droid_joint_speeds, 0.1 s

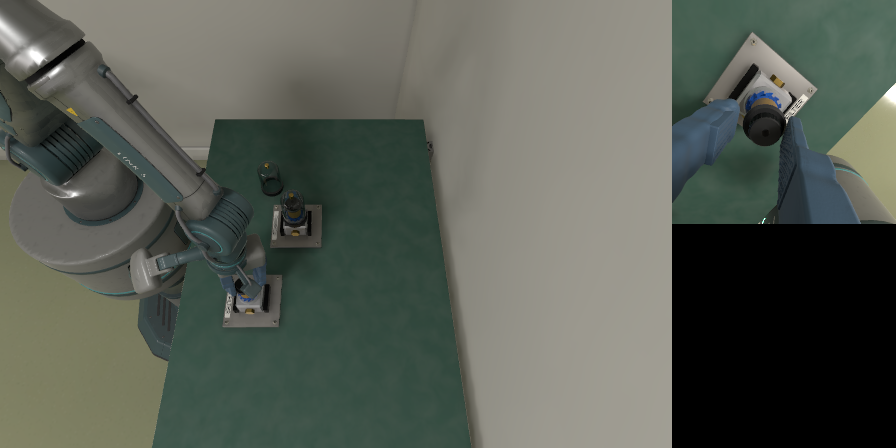R joints 39 20 128 -11 38 -134, 315 -267 974, -15 -3 -99, -96 -24 15, 40. Torso joints 222. Base. Camera 474 -535 1695, 8 46 -89, 99 -15 0

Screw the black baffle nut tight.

[-0.01, 0.04, -0.03, 0.03, 0.02, 0.09, 0.76, 0.000, 0.000, 0.000, 0.00]
